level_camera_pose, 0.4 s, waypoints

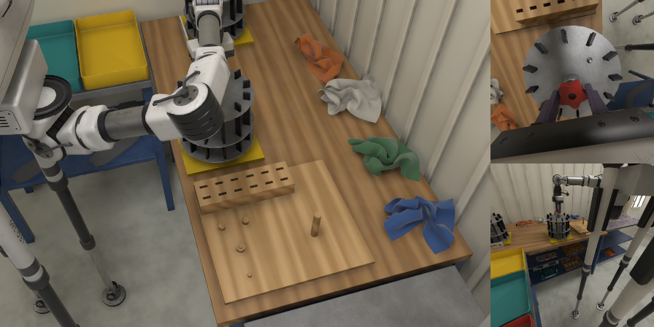R -91 913 1068, 0 100 0, -94 0 -34, 48. Base. Camera 1987, 0 77 64, 100 0 0
R477728517500600500406500466048 B500500500

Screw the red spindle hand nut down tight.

R477728517500600500406500465062 B499500500
